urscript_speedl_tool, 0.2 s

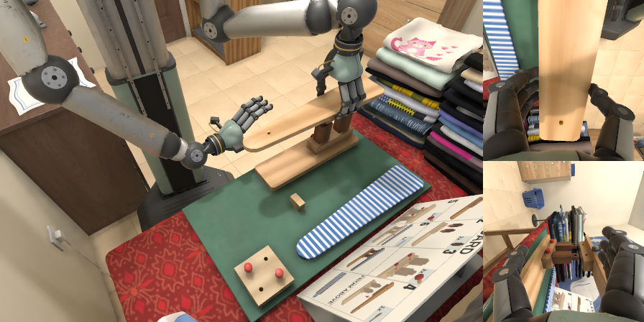R 23 609 661, 82 5 57, 4 -100 3, 119, tips 0 -69 145, 23 67 147, 0 67 147, -23 67 147. L 208 509 617, -3 100 -1, -51 -1 86, 75, tips 0 48 145, 23 -43 147, 0 -44 147, -23 -45 146. Camera 730, -5 76 64, 100 6 0

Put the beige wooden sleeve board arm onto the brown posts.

speedl(in_tool([0.000, 0.000, 0.000, 0.00, 0.00, 0.00]), a=5) # right
rq_move(14) # right
set_thumb([0.000, 0.000, 0.000]) # right
set_index([0.000, 0.000, 0.000]) # right
set_middle([0.000, 0.000, 0.000]) # right
set_ring([0.000, 0.000, 0.000]) # right
speedl(in_tool([0.002, 0.054, 0.005, 0.00, 0.00, 0.00]), a=5) # left
rq_move(134) # left
set_thumb([0.000, 0.000, 0.000]) # left
set_index([0.000, 0.000, 0.000]) # left
set_middle([0.000, 0.000, 0.000]) # left
set_ring([0.000, 0.000, 0.000]) # left
